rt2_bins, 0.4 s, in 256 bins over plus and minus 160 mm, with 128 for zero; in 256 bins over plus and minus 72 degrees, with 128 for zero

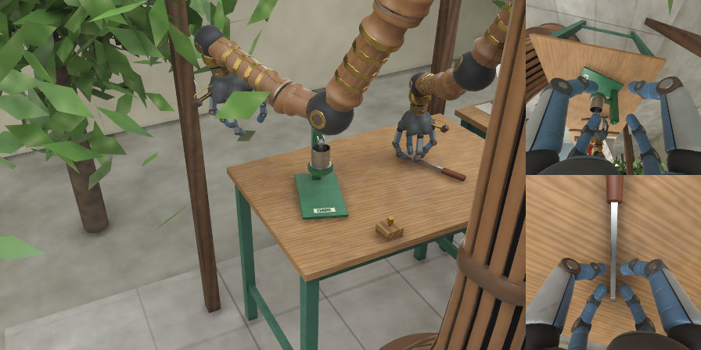R 594 -322 813, 0 0 -100, 48 88 0, 42, tips 0 -31 178, 31 0 178, 0 31 178, -31 0 178. L 670 338 1119, 2 -33 -95, 67 71 -23, 80, tips 0 50 179, 50 -1 179, 0 -50 179, -50 0 179. Base. Camera -641 1019 1854, 74 -41 -54, -51 -86 -4

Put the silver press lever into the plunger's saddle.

0 128 128 121 128 128 128 198 128 128 128 128 128 128 128 128 128 128 128 128 128 128 128 128 128 128 150 128 128 128 128 128 128 128 128 128 128 128 128 128 128 128
